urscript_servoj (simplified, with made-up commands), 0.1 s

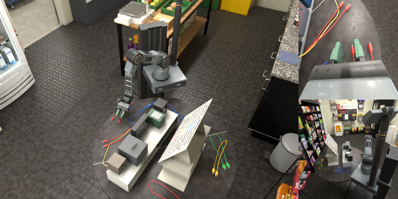R joints 69 54 122 156 56 2, 297 -428 73, 61 -62 -50, -71 -70 0, 32. Torso joints 520. Base. Camera 1545 -642 1535, -66 24 -72, 33 94 1
servoj([1.1972, 0.9376, 2.1264, 2.7157, 0.9743, 0.0394])
rq_move(169)
set_torso([0.520])
set_base([0.000, 0.000, 0.0000])

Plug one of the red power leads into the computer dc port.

servoj([1.1972, 0.9512, 2.1192, 2.7265, 0.9796, 0.0356])
rq_move(161)
set_base([0.000, 0.000, -0.0003])
